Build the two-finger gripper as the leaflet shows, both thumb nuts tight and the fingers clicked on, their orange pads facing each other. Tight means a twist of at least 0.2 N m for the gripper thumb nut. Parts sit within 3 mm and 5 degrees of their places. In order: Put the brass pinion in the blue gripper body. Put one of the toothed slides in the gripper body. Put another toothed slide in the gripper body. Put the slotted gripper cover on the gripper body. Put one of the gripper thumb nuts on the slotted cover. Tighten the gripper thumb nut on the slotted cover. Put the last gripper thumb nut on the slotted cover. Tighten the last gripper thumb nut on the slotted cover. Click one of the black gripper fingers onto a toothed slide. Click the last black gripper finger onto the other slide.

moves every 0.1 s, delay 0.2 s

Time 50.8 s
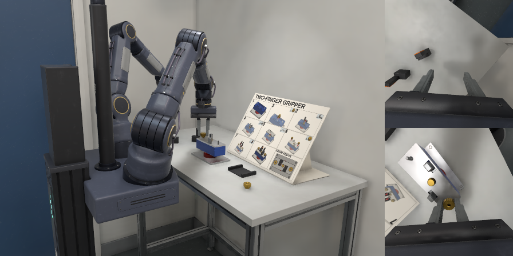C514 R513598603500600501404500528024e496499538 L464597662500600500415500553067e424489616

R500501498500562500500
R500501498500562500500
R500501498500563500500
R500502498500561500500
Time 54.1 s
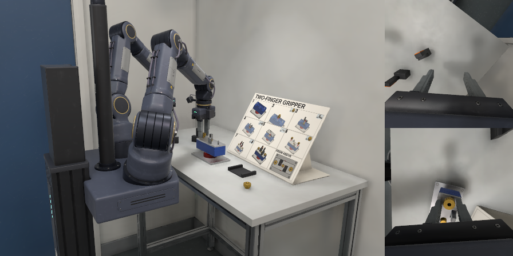C514 R511598603501600500555500584032e477501545 L464597662500600500415500553067e424489616

R500500498500438500500e522498493
R500499498500438500500e522499494
R499499499500438500500
R499499499500438501500
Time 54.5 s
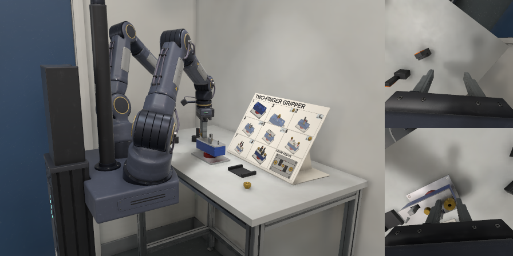C514 R512599602501600500461500592032e487499541 L464597662500600500415500553067e424489616

R499500499500440500500
R500499499500440500500
R499499498500438500500
R500499498500440500500
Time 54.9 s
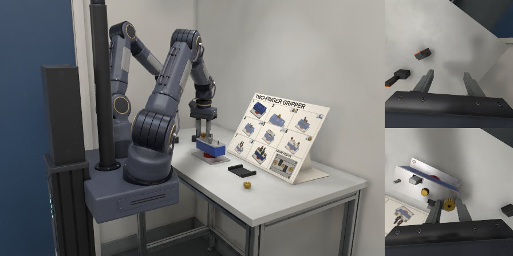C514 R512599602500600501407500538032e494499539 L464597662500600500415500553067e424489616

R500500499500438500500
R500500499500439500500
R500500499500439500500
R499499498500438500500
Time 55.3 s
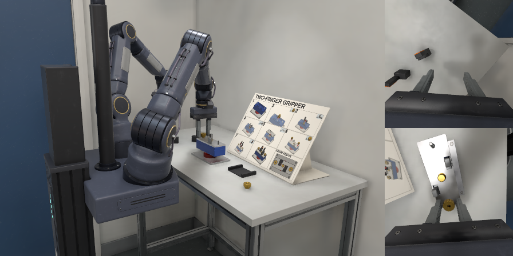C514 R513599603499600501417500445032e505501535 L464597662500600500415500553067e424489616

R500499499500439500500
R500499499500439500500
R500500499500440500500
R499500498500439500500
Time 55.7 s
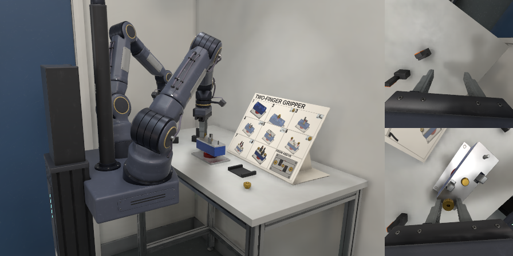C514 R513598604499600500491500400032e513505533 L464597662500600500415500553067e424489616

R499500498500438500500e514509497
R499499498500439500500e513509497
R499499499500438500500e514511497
R500499499500439501500e516512497
